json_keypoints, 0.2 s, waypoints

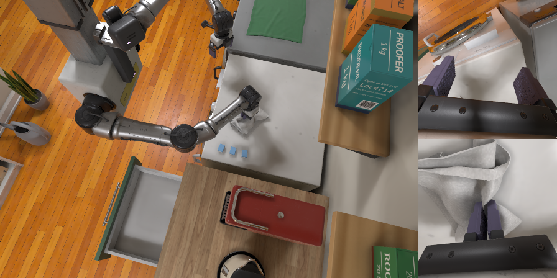R 633 27 876, 1 -1 -100, -85 53 -1, 6. L 446 298 972, 0 0 -100, 57 82 0, 94. Base. Camera 598 -535 2036, -8 32 -94, 97 24 0
{"right": {"points": [632.0, 28.1, 996.1, 644.1, 20.6, 876.2, 621.9, 34.4, 875.9]}, "left": {"points": [445.8, 298.2, 1092.1, 478.3, 344.7, 972.0, 412.8, 251.4, 972.3]}, "base": [0.0, 0.0, 0.000]}

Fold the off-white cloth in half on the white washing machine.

{"right": {"points": [610.7, 21.4, 995.1, 622.1, 14.0, 875.1, 599.9, 27.8, 875.0]}, "left": {"points": [445.3, 298.2, 1092.2, 477.9, 344.7, 972.1, 412.4, 251.4, 972.3]}, "base": [0.1, 0.1, 0.000]}
